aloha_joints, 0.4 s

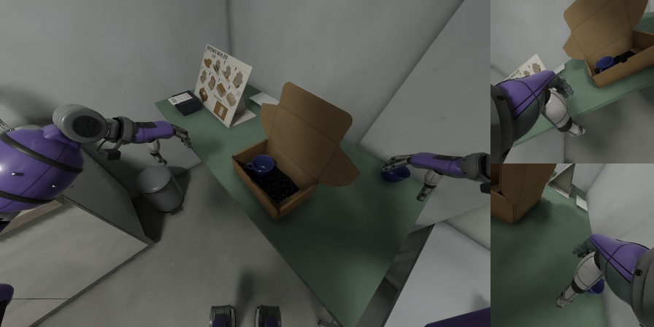R joints 6 63 21 91 84 -66 -35, 411 -487 943, -1 1 -100, 92 39 0, 96, tips 15 -11 123, 21 105 125, 4 105 126, -12 106 122. L joints 45 57 -23 111 75 -61 -15, 485 218 996, 12 -12 -99, -70 70 -17, 73, tips 15 -3 124, 21 -91 125, 4 -91 125, -12 -91 122. Torso joints 484. Base. Head 0 51. Camera 134 0 1370, 63 0 -77, 0 -100 0
[0.785, 0.994, -0.406, 1.938, 1.314, -1.058, -0.263, 0.76, 0.015, -0.003, 0.124, 0.021, -0.091, 0.125, 0.004, -0.091, 0.125, -0.012, -0.091, 0.122, 0.109, 1.093, 0.368, 1.591, 1.463, -1.147, -0.604, 1.00, 0.015, -0.011, 0.123, 0.021, 0.105, 0.125, 0.004, 0.105, 0.126, -0.012, 0.106, 0.122, 0.484, 0.000, 0.000, 0.000, 0.000, 0.884]

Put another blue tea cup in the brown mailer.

[0.785, 0.993, -0.407, 1.936, 1.315, -1.058, -0.265, 0.76, 0.015, -0.002, 0.124, 0.021, -0.091, 0.125, 0.004, -0.091, 0.125, -0.012, -0.091, 0.122, 0.640, 1.094, -0.013, 1.166, 1.405, -1.139, -0.663, 1.00, 0.015, -0.011, 0.124, 0.021, 0.105, 0.125, 0.004, 0.106, 0.126, -0.012, 0.106, 0.122, 0.484, 0.000, 0.000, 0.000, 0.001, 0.884]
